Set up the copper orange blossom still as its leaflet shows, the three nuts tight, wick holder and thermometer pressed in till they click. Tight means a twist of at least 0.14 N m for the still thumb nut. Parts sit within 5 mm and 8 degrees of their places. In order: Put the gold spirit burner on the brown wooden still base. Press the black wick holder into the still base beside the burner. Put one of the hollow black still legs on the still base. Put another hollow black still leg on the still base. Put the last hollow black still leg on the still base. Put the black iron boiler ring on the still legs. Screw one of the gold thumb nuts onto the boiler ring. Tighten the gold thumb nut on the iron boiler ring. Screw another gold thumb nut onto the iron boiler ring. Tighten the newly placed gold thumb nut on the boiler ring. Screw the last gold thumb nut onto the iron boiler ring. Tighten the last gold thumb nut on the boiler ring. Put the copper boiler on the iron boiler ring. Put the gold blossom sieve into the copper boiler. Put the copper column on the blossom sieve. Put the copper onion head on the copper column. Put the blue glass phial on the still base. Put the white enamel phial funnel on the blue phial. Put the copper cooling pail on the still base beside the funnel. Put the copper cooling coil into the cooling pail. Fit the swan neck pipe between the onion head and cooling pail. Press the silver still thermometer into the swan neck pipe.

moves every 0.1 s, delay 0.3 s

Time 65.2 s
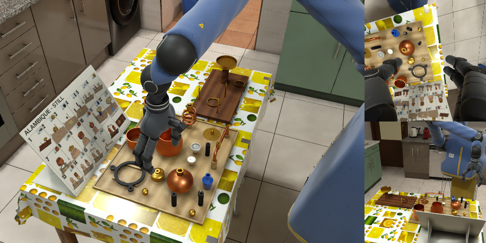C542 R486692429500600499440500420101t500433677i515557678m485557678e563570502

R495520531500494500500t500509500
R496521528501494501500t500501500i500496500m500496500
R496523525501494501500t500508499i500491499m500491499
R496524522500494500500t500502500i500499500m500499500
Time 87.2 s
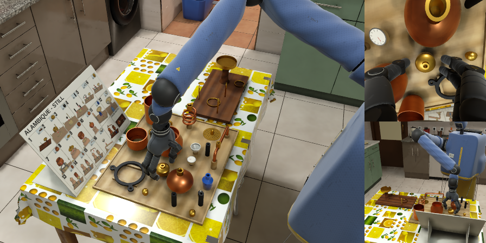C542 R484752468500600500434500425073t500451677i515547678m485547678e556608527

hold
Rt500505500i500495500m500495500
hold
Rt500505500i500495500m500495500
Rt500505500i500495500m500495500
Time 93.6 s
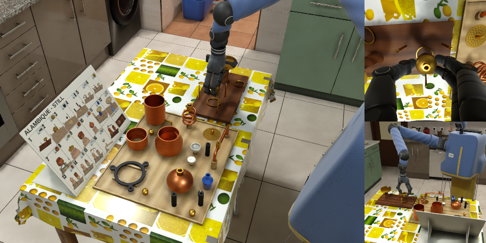C542 R538736565500600499453500412042t500468676i515532678m485533678e637604580

R501508499
R501502499
R501500498
hold
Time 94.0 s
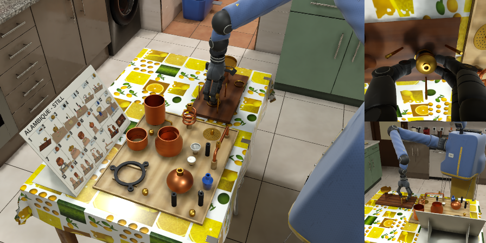C542 R538744566500600500453500412042t500468676i515532678m485533678e635609581

hold
R500500500e499507502
R500502500e500513504
R500504500e501516505
R499504501e501516505
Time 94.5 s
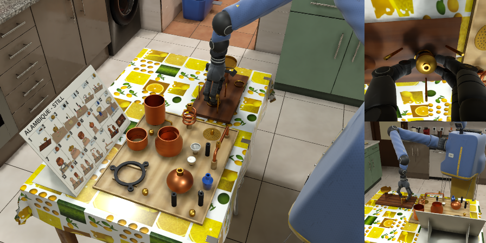C542 R538745565499600500453499411042t500468676i515532678m485533678e635609581

R500504500e500512503
R500503499
R500503499
R499502499
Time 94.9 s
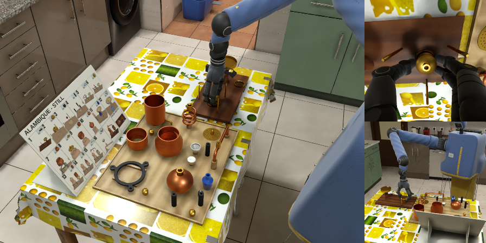C542 R538747566500600500453499411042t500468676i515532678m485533678e636615583

R500501499
R500500499
hold
hold
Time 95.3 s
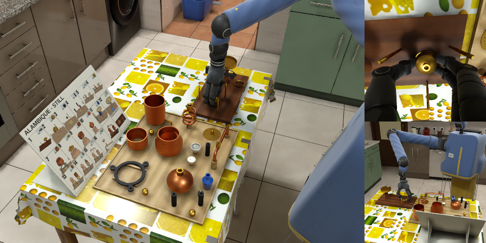C542 R538749566500600500453499411042t500468677i515532678m485533678e636616583

Rt500508498i500494498m500493498
Rt500499500i500499500m500499500
Rt500499500i500501500m500501500
Rt500498500i500503501m500503500
Rt500497500i500505501m500504500
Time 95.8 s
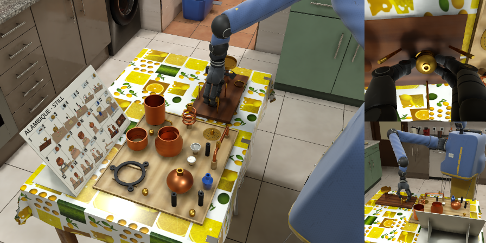C542 R538749566499600499453499411043t500467677i515532678m485533678e636616583

Rt500492500i500510501m500508500
R500500498i500510500m500505500
Rt500496500i500505500
Ri500501500
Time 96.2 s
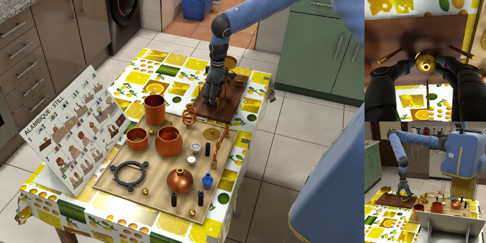C542 R538749566499600499453499411048t500464677i515534678m485536678e636616583

R500498499
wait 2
R500495499
R500491499
R500485498
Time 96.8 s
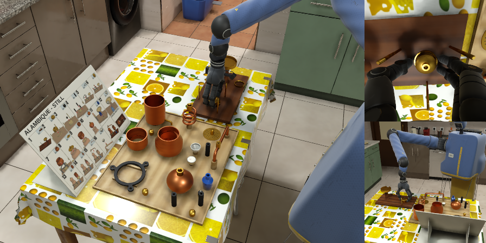C542 R538749566499600500453499411061t500458677i515541678m485541678e635617583

R500478498
R500471498
R500468499e504483495
R500467499
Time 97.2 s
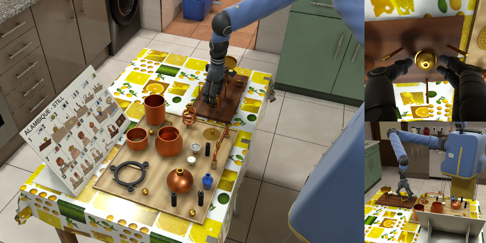C542 R538745566499600500454499411061t500458677i515541678m485541678e636615583

R500467497500499499500
R500472491500494499500
R498477484500489500500
R498478479500486500500
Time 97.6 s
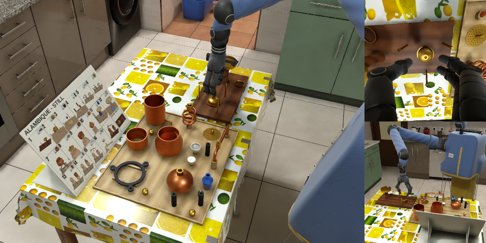C542 R538731566499600500454499411061t500458677i515541678m485541678e639607581

R498477476500484499500e494482492
R497478474500482499500
R497479472500482500500
R497483473500483500500
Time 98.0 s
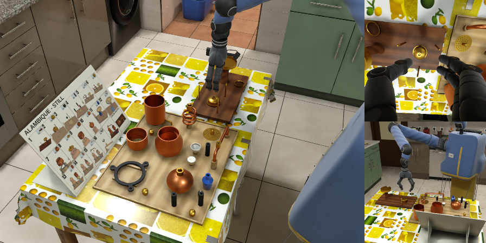C542 R538721559499600500470500405061t500458677i515541678m485541678e640601579

R497486473500482500500
R497492471500482499500
R497495469500483499500e488492493
R496497468499482500500e488493493
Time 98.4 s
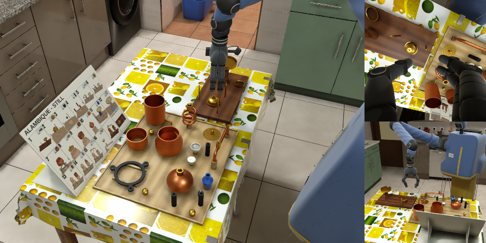C542 R536713548499600500497500400061t500458677i515541678m485541678e637593575

R496498468499482500500
R496500468500482500500
R496501468500482500500
R497501468499483500500
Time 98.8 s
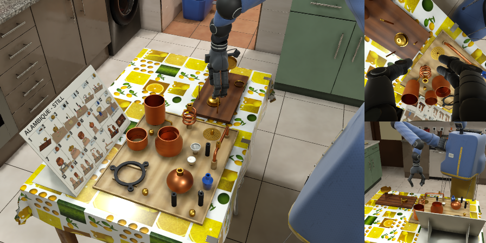C542 R535711535500600500525500403061t500458677i515541678m485541678e632589571

R497501467499482500500e484496492
R496501467500482500500
R496500467500482500500
R496500467499482500500
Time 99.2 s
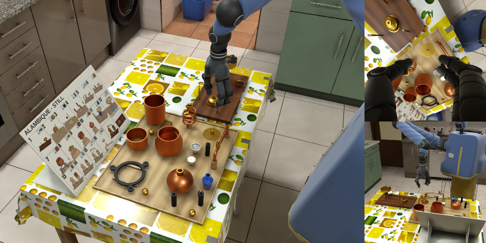C542 R533712521500600500550500414061t500458677i515541678m485541678e624587568

R497500467499483500500
R497500468500483500500
R497501467500482500500e480496488
R496501468500482500500e481496487
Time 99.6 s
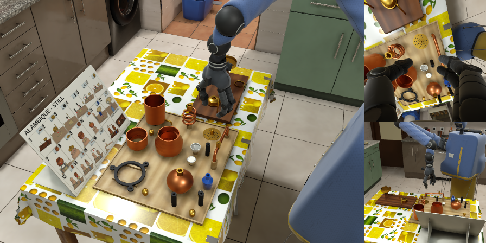C542 R531713507500600500572500431061t500458677i515541678m485541678e616584563

R496500469500483500500e482497488
R496500468499483500500e481498488
R496500468499482500500e481498487
R496501467500482500500e480499486
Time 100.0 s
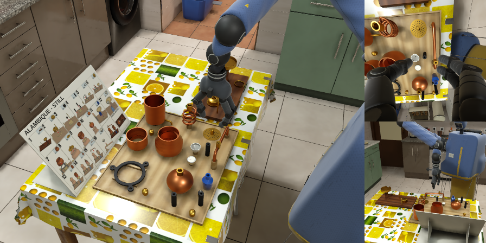C542 R530714494500600500587500450061t500458677i515541678m485541678e606582557

R496501467500483500500e479499485
R496500467499482500500e480498484
R496500467499482500500
R496501468500483500500
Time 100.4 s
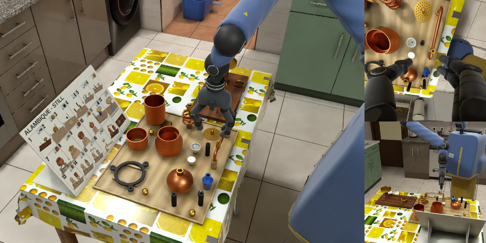C542 R528714479500600500598500479061t500458677i515541678m485541678e597580550

R496502469500483500500
R496505472500483500500
R498508476499485500500
R499511481499488501500
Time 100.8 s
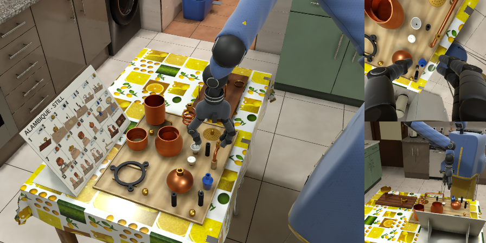C542 R526715465501600500600499507061t500458677i515541678m485541678e587578541

R499514486500490501500e486507492
R500517488500491500500e486509492
R500519489500492500500e486512495
R500520491500493500500e487514497
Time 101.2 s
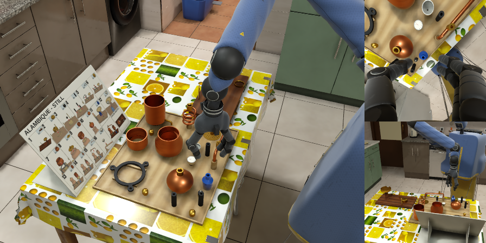C542 R525720455500600500596500528061t500458677i515541678m485541678e579580535

R499518494500494500500e488513498
R500514496500496500500e492511500
R500507497500497501500e496506501
R500502498
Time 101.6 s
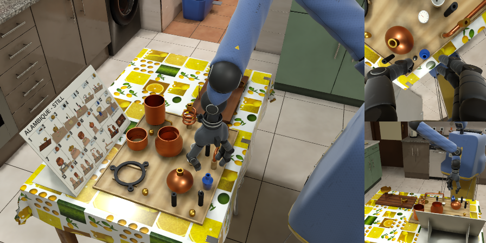C542 R525728451501600500592499540061t500458677i515541678m485541678e572584531

R500500498500500500500
hold
hold
R499501499t500505500i500495500m500496500
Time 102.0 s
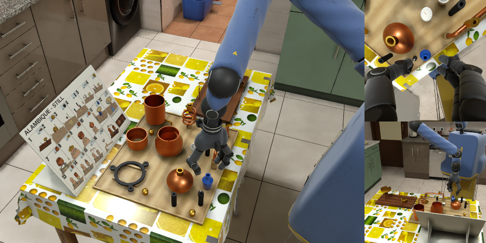C542 R525732451500600500590500543061t500458677i515541678m485541678e570587531

R499504499t500513500i500488500m500488500
R500507499t500513500i500488500m500488500
R500508499t500502499i500498499m500498499
R500509499t500507498i500494499m500495499
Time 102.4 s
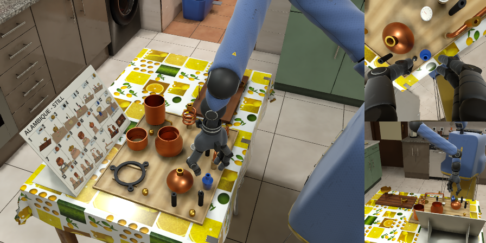C542 R524732451500600500590500543059t500459677i515540678m485540678e569587531

R500509499t500503500i500498500m500499500
R499509498t500509498i500493499m500494499
R499508498t500512497i500491498m500491498
R500508498t500500501i500499500m500500501
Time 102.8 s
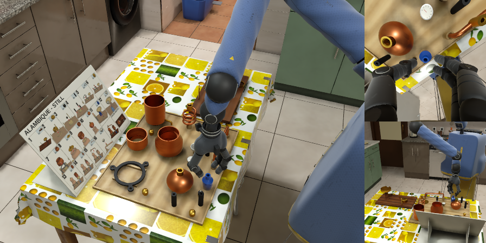C542 R524736451501600500590500543036t500471676i515530678m485530677e567590531

R500508499t500494502i500502501m500501501
R500507499
R499505499
hold
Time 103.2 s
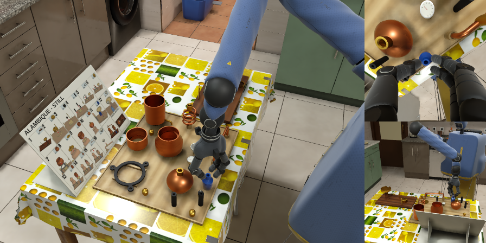C542 R524740451501600500590500543021t500479674i515523677m485524677e565593531

R500500498
hold
hold
Rt500504500i500496500m500497500
